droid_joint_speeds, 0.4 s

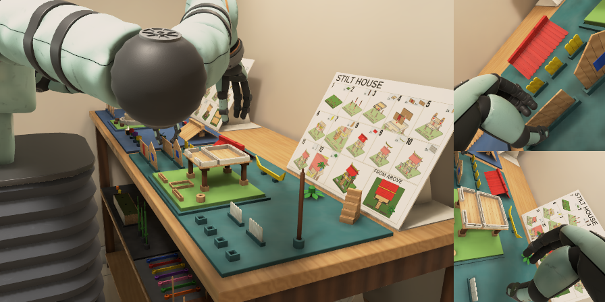R joints 41 69 -30 131 91 -83 51, 410 -191 228, 1 1 -100, 80 60 1, 40, tips 13 13 104, 18 66 105, 3 65 106. L joints 12 59 -27 120 51 -77 70, 423 298 57, 0 0 -100, -100 1 0, 26, tips 13 -20 104, 18 -59 105, 4 -58 105. Torso joints 304. Base. Camera 77 -902 388, 40 87 -28, 91 -41 0

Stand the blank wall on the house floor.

[0.00, 0.00, 0.00, 0.00, 0.00, 0.00, 0.00, 0.50, 0.000, 0.000, 0.000, 0.000, 0.000, 0.000, 0.000, 0.000, 0.000, -0.01, -0.02, -0.01, -0.02, -0.03, 0.03, -0.01, 0.68, 0.000, 0.000, 0.000, 0.000, 0.000, 0.000, 0.000, 0.000, 0.000, 0.000, 0.000, 0.000, 0.000]
